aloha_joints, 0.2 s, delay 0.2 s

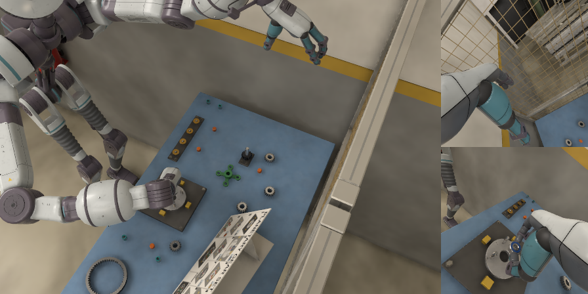R joints 85 40 -64 88 104 -82 -69, 702 -125 77, 0 2 -100, -34 94 2, 14, tips 25 34 133, 26 81 136, 8 56 78. L joints 127 8 -35 42 22 -100 15, 952 189 669, 7 17 -98, -98 -15 -10, 119, tips 21 14 152, 30 -130 154, 6 -130 154. Torso joints 482. Camera 1253 -597 1458, -31 45 -84, 83 56 -1
[2.218, 0.139, -0.609, 0.729, 0.378, -1.750, 0.263, 1.00, 0.021, 0.014, 0.152, 0.030, -0.130, 0.154, 0.006, -0.130, 0.154, 1.483, 0.701, -1.110, 1.527, 1.814, -1.432, -1.209, 0.12, 0.025, 0.034, 0.133, 0.026, 0.081, 0.136, 0.008, 0.056, 0.078, 0.482]

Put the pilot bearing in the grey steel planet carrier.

[2.218, 0.139, -0.609, 0.729, 0.378, -1.750, 0.262, 1.00, 0.021, 0.014, 0.152, 0.030, -0.130, 0.154, 0.006, -0.130, 0.154, 1.476, 0.700, -1.113, 1.520, 1.802, -1.428, -1.219, 0.00, 0.025, 0.038, 0.132, 0.026, 0.075, 0.133, 0.008, 0.056, 0.078, 0.482]
